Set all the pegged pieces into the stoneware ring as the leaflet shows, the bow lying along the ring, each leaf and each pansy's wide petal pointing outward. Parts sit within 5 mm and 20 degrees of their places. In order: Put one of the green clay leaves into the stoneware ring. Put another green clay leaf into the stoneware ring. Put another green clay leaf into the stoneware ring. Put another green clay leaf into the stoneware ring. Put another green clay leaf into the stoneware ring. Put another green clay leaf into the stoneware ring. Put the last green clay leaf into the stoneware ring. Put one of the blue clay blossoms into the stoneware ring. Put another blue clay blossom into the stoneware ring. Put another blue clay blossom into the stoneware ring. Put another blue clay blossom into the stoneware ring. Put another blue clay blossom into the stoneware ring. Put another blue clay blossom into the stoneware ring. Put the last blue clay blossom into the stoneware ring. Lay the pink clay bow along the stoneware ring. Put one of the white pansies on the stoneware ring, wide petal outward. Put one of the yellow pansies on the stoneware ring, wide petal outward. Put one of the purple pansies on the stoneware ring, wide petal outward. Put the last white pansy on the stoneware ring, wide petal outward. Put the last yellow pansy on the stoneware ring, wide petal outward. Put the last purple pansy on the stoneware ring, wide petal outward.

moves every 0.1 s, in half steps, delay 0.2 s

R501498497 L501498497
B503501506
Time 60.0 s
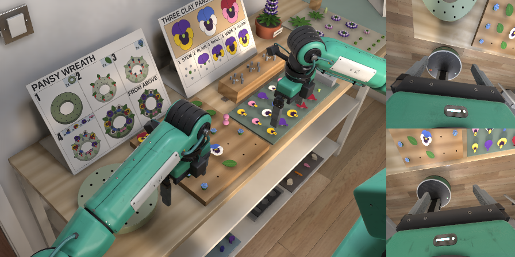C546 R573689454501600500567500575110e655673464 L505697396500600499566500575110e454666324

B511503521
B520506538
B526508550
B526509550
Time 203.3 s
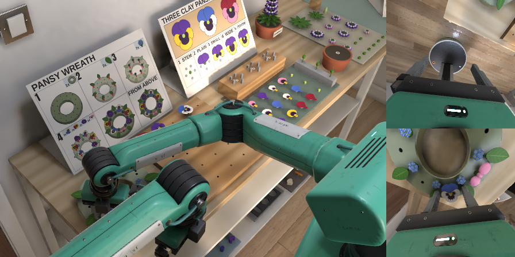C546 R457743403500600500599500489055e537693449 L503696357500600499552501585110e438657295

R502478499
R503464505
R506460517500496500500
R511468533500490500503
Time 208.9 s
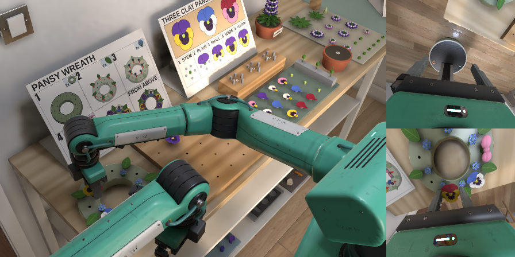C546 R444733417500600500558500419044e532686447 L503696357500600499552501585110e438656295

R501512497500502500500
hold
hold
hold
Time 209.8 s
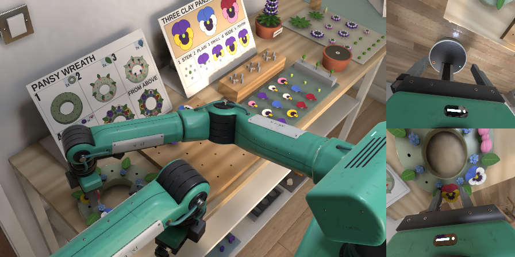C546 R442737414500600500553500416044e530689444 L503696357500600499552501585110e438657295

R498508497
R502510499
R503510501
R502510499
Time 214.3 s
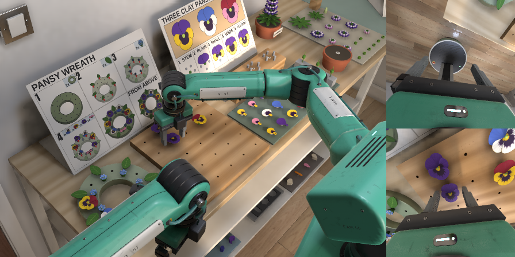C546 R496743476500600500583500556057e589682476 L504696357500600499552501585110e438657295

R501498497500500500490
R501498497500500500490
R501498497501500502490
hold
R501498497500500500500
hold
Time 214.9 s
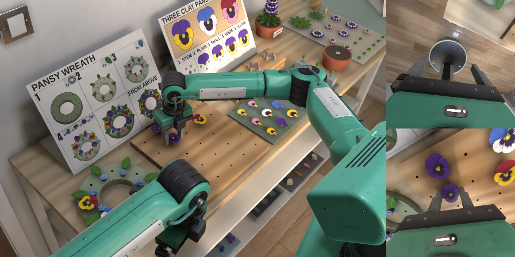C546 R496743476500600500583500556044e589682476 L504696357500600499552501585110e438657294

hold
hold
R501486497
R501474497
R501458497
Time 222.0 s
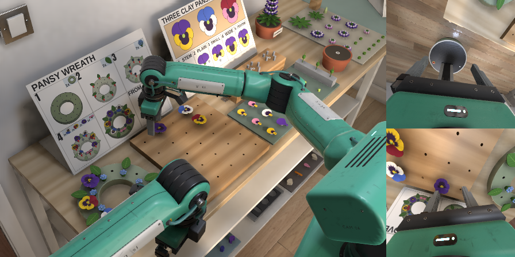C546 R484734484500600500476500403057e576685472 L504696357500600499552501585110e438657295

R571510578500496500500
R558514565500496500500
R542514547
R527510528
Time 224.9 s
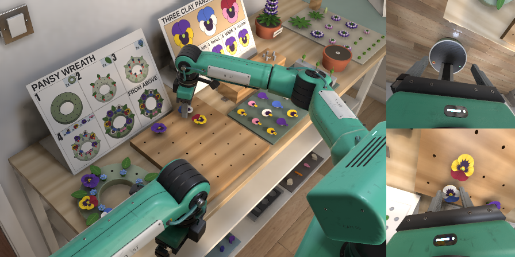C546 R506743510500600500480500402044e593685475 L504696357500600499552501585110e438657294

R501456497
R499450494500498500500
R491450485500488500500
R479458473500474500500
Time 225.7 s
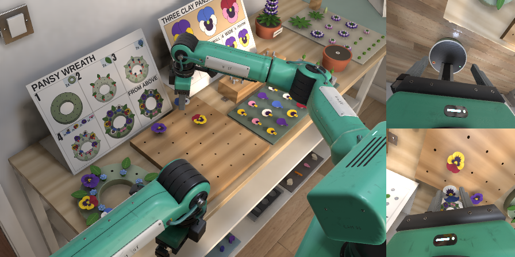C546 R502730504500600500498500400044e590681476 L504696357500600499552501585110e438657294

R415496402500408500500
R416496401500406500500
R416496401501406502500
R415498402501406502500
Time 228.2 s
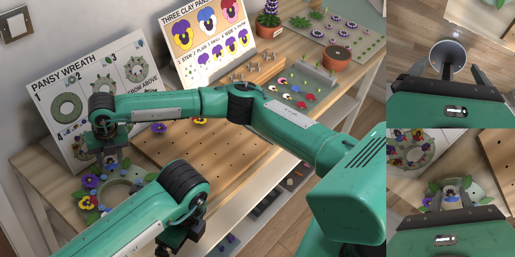C546 R452738445500600500594500533044e544683458 L504696357500600499552501585110e438657295

R502510499
R502510499
R502510499
R501508497
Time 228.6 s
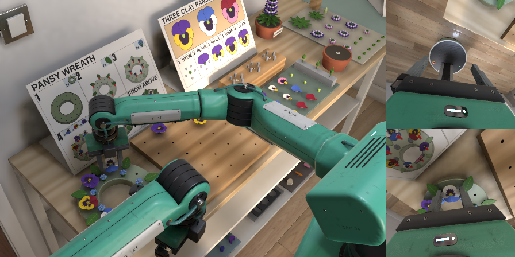C546 R452741446501600500594500533044e544685457 L503696357500600499552501585110e438657295

R501506497
hold
R502498499
hold
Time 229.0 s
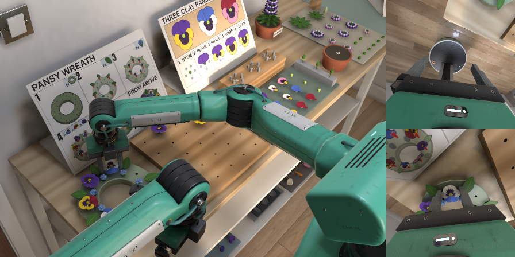C546 R452743446501600500594499533044e544685457 L504696357500600499552501585110e438657295

R502498499501500502514
R502498499500500500511
R502496499500500500500
R501484497
R502468499
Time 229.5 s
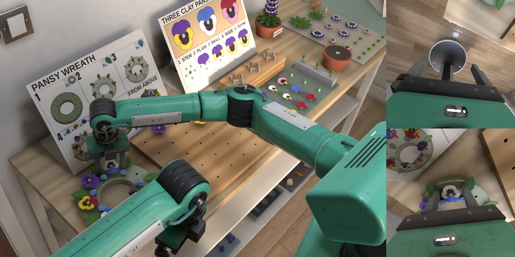C546 R452743446500600500594500533055e544686457 L503696357500600499552501585110e438657295

R510460505500510500500
R523464514500524500500
R541476529500546500505
R558486545498566501500
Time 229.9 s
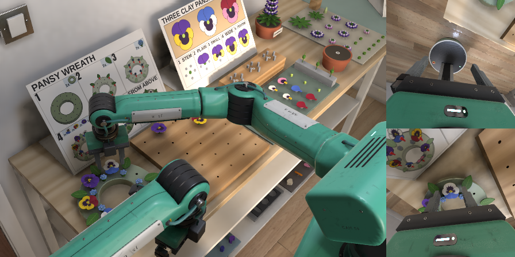C546 R452738446500600500595500531055e545683458 L503696357500600499552501585110e438657295

R575494557498584501500
R587498566499596498497
R591498569499602498500
R591498569500604500500
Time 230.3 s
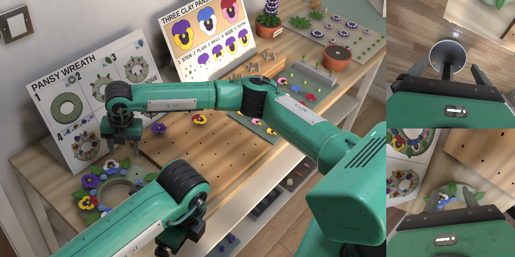C546 R463734455499600500599501487060e556683465 L503696357500600499552501585110e438657295

R589498570500604500500
R589498570500604500500
R588498568499604498500
R590498567497604499500
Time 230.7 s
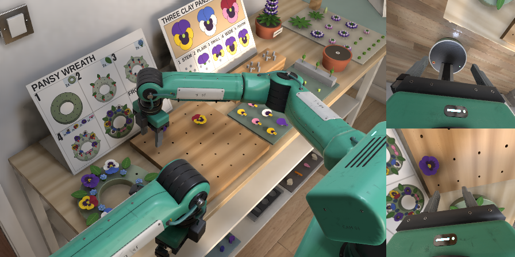C546 R482734470500600500563500422057e575684472 L504696357500600499552501585110e438657294

R591502569500604500500
R589504570500602500500
R580508562500594500500
R570514553500580500500
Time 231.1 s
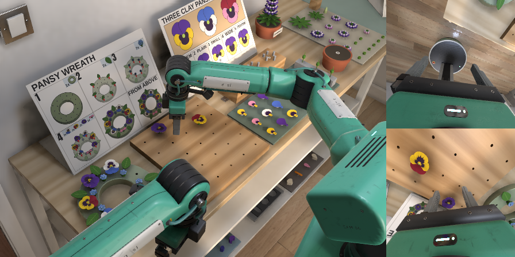C546 R501735485500600500492500400057e594684476 L504696357500600499552501585110e438657294

R551516537500560500500
R533512524499540498500
R518506510499520498500
R507500503502506499500
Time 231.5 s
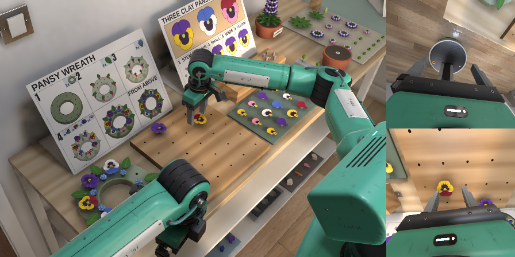C546 R516738497499600500438500422057e607683476 L504696357500600499552501585110e438657294

hold
hold
hold
hold
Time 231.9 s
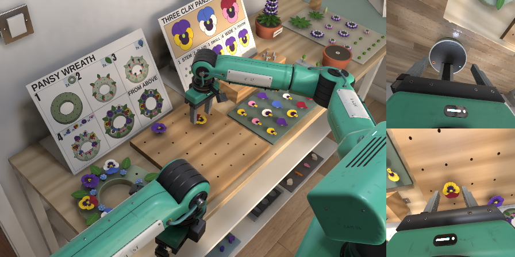C546 R518739499500600500431500428057e608683476 L504696357500600499552501585110e438657294

R500504496500496500500
R500510496500494500500
R500514496
R501514497500498500500
R501512497
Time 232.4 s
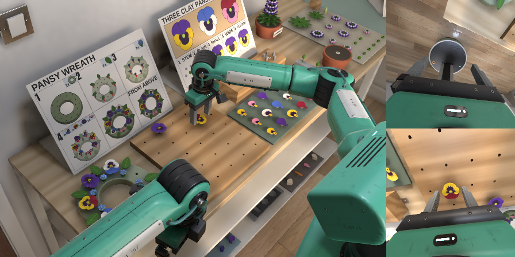C546 R518740498500600500433500426057e608684476 L504696357500600499552501585110e438657294

R501508497500500500460
R501502497501500502460
R502498499501500502460
R502498499500500500490
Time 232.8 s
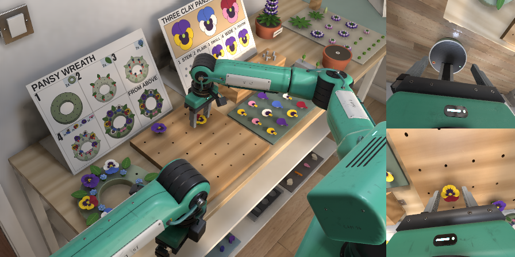C546 R518743498500600500433500426047e608685476 L504696357500600499552501585110e438657294

R499498498500500500490
R499498498500500500490
hold
hold
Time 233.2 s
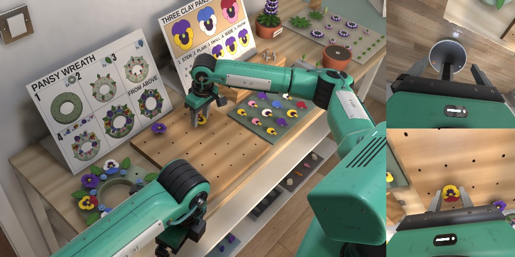C546 R518743498500600500433500425044e608685476 L504696357500600499552501585110e438657294

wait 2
R502486499
R502474499
R501458497
R500450496502498499500
R491450485500488500500
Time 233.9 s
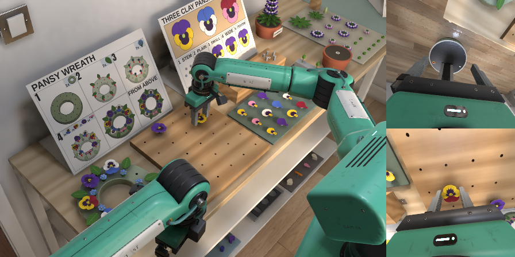C546 R518741498500600499433500425044e608684476 L504696357500600499552501585110e438657294

R478458471500474500500
R459472452500456500500
R442480432502438499500
R428490413502422499500
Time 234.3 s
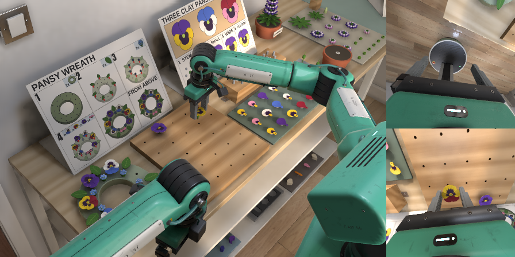C546 R516732496500600500440500420044e606682476 L504696357500600499552501585110e438657294

R420494403500412500500
R415498399500408500500
R416496401500406500500
R415496399501406502500
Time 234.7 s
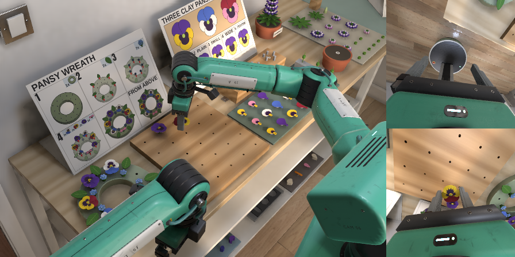C546 R501730479500600500490500400044e593684476 L504696357500600499552501585110e438657294

R417498403499410503500
R427502411500418500500
R438506425500432500500
R455516445500450500500
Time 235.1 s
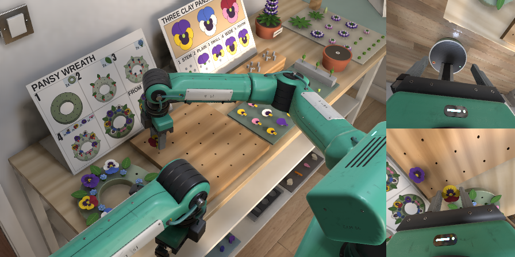C546 R483730459500600500555500417044e574685472 L504696357500600499552501585110e438657295

R471524464498468501500
R489526481501484502500
R498522492501492502500
R501512497
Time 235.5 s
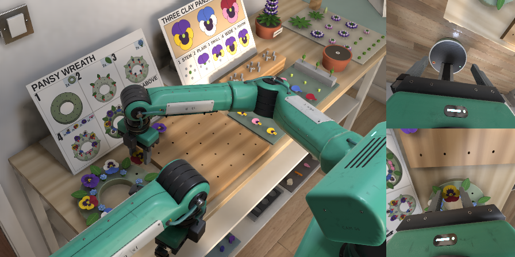C546 R473733447500600500583499444044e563687467 L503696357500600499552501585110e438657295

hold
hold
hold
R500498496
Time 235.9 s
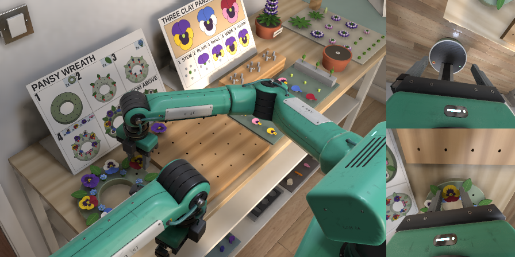C546 R472736446500600500585500447044e562688467 L504696357500600499552501585110e438657295

R498498492
R495500489
R497500488
R497502488
R498504492
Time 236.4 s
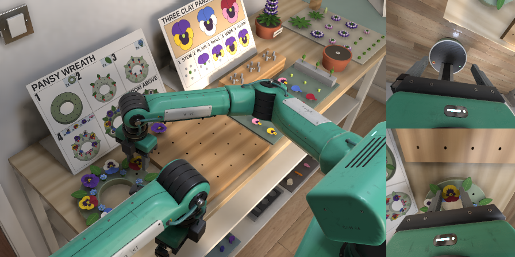C546 R472737445500600500585500447044e562688467 L504696357500600499552501585110e438657295

R500508496
R501510497
R502510499
R502510499
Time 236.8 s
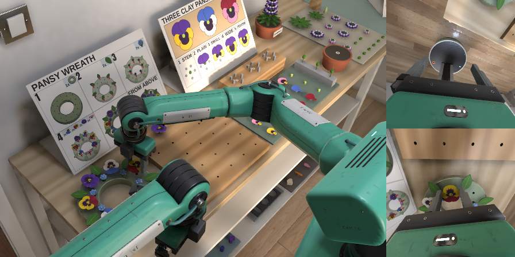C546 R471738443500600500585500447044e561689466 L503696357500600499552501585110e438657295

R499514498
R499512498
R499508498
R499508498
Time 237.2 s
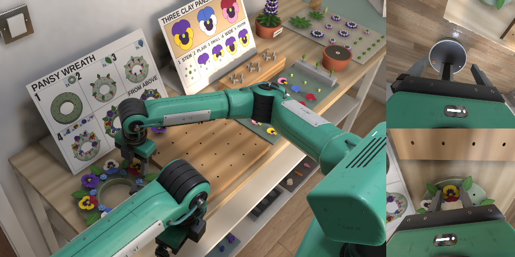C546 R471741443500600500585500447044e561690466 L504696357500600499552501585110e438657295

hold
R499500498
hold
hold
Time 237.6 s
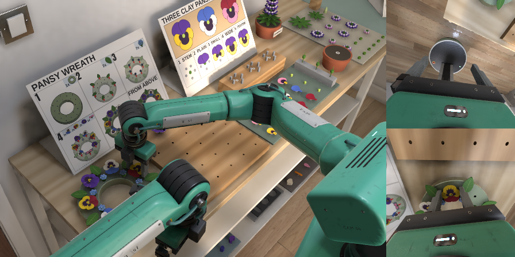C546 R471742443500600500585500447044e561691465 L504696357500600499552501585110e438657295

R501498497500500500500
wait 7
R501498497500500500514
R501498497500500500511
hold
hold
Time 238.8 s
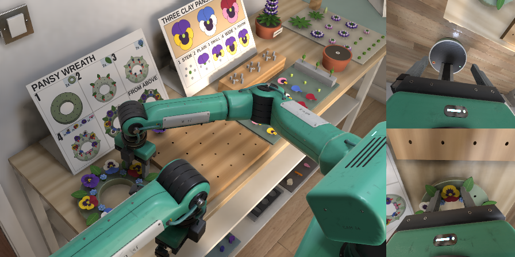C546 R471742443501600500585500447058e561690465 L504696357500600499552501585110e438657295

hold
R502486499
R500472500
R502462508501508502500
R507464519501522502505
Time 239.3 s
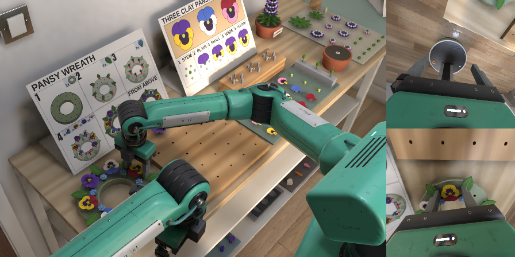C546 R471741443501600500585500447055e561690465 L503696357500600499552501585110e438657295

R516474542500544500500
R521484562498564501500
R528492581498582501497
R532498591500594500500
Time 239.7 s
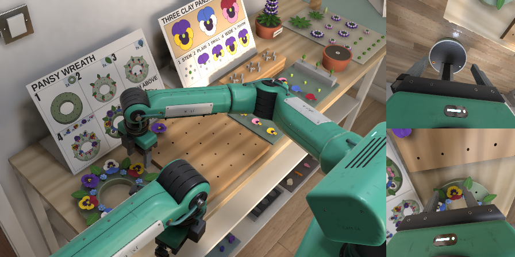C546 R473735450500600500571500429060e563688467 L504696357500600499552501585110e438657295

R534502599500600500500
R534504599500602500500
R531508593500594500500
R527516579500582500500
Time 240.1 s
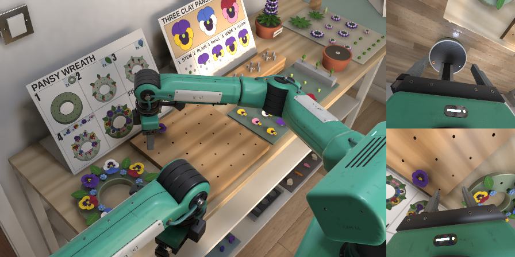C546 R479735469500600500510500401057e571687470 L504696357500600499552501585110e438657295

R521518557500562500500
R514514538502540499500
R507506519502522499500
R503500505
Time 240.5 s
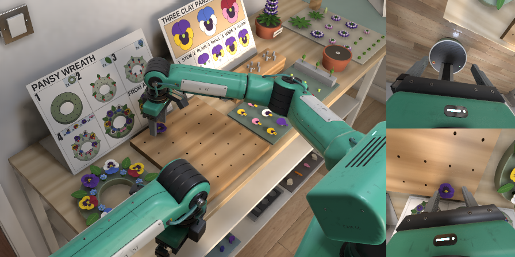C546 R484738485500600499457499410057e576688472 L504696357500600499552501585110e438657295

hold
hold
R501504497
R499510498500496500500
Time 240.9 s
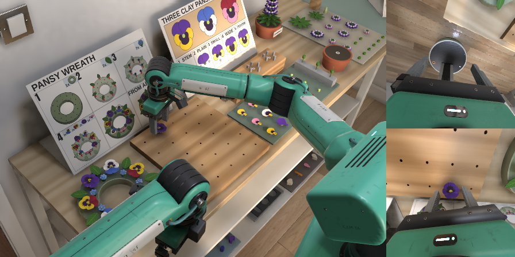C546 R485739487500600500452500412057e577689472 L504696357500600499552501585110e438657294

R501514497
R501514497
R501512497
R501506497501500502460
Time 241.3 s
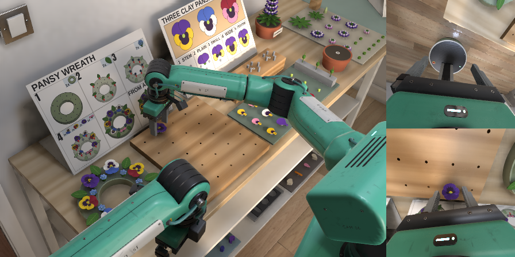C546 R485742487500600500453500412057e576689471 L504696357500600499552501585110e438657295

R501502497501500502460
R501500497500500500460
R501500497500500500490
R501500497500500500490
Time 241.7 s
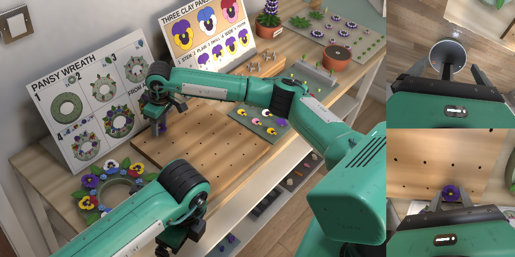C546 R485743487500600500453500412044e577690471 L504696357500600499552501585110e438657295

R501500497500500500490
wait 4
R501488497
R501476497
R501458497
